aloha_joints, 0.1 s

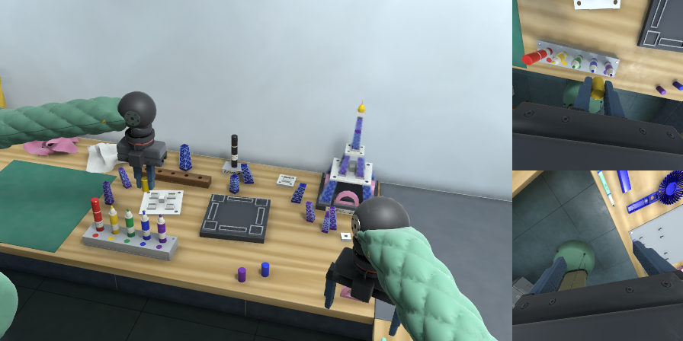R joints -3 115 19 124 -61 88 -141, 537 -442 1049, 0 0 -100, 0 -100 0, 110. L joints 102 47 -83 111 -77 101 -99, 701 185 1007, 1 0 -100, 27 -96 0, 20. Torso joints 476. Base. Camera -110 -560 1767, 74 39 -55, 48 -87 3
[1.773, 0.824, -1.442, 1.932, -1.351, 1.770, -1.724, 0.18, -0.053, 2.006, 0.331, 2.172, -1.066, 1.529, -2.466, 1.00, 0.476, 0.000, 0.000, 0.000]

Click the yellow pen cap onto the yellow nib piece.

[1.791, 0.912, -1.438, 1.974, -1.328, 1.793, -1.766, 0.00, -0.053, 2.007, 0.331, 2.171, -1.065, 1.529, -2.466, 1.00, 0.475, 0.000, 0.000, 0.000]
